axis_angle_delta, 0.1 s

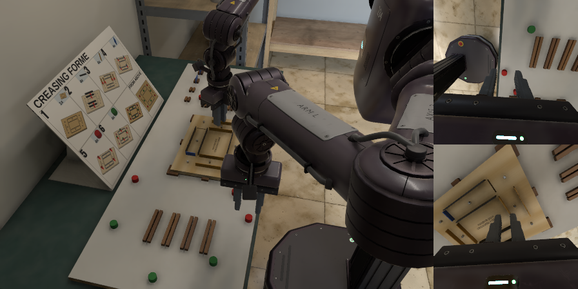R 469 -58 81, 0 0 -100, -46 -89 0, 15. L 334 278 137, 0 0 -100, 100 0 0, 32. Base. Camera 295 738 733, 16 -72 -68, -98 -22 0

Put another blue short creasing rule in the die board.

right position: 2.0 -3.7 0.0; rotation: 0.00 0.01 -1.00 8.5
left position: 0.0 0.0 0.0
base: 0.0 0.0 0.0
